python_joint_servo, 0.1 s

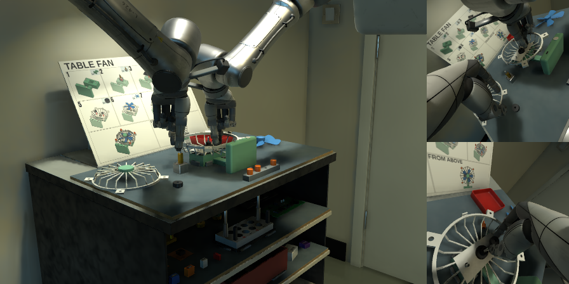R joints 78 21 -109 91 58 -86 155, 631 -64 62, 0 0 -100, 54 -84 0, 9, tips 15 31 135, 17 66 137, 6 47 80, -11 43 71. L joints 78 55 -125 125 2 -51 114, 520 146 112, 0 0 -100, -94 35 0, 17, tips 15 -27 134, 16 -74 136, 7 -47 80, -11 -43 71. Torso joints 834. Camera -245 675 346, 75 -62 -25, -64 -77 -2
right.servo_j([1.369, 0.370, -1.906, 1.583, 1.019, -1.508, 2.711])
right.gripper.move(0.009)
right.move_thumb(0.015, 0.031, 0.135)
right.move_index(0.017, 0.066, 0.137)
right.move_middle(0.006, 0.047, 0.080)
right.move_ring(-0.011, 0.043, 0.071)
left.servo_j([1.370, 0.966, -2.179, 2.179, 0.032, -0.891, 1.990])
left.gripper.move(0.017)
left.move_thumb(0.015, -0.027, 0.134)
left.move_index(0.016, -0.074, 0.136)
left.move_middle(0.007, -0.047, 0.080)
left.move_ring(-0.011, -0.043, 0.071)
torso.move(0.834)

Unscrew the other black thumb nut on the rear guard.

right.servo_j([1.372, 0.376, -1.916, 1.598, 0.996, -1.493, 2.689])
right.gripper.move(0.000)
right.move_thumb(0.017, 0.044, 0.132)
right.move_index(0.019, 0.056, 0.133)
right.move_middle(0.006, 0.047, 0.078)
right.move_ring(-0.011, 0.043, 0.069)
left.move_thumb(0.014, -0.027, 0.134)
left.move_ring(-0.011, -0.044, 0.070)
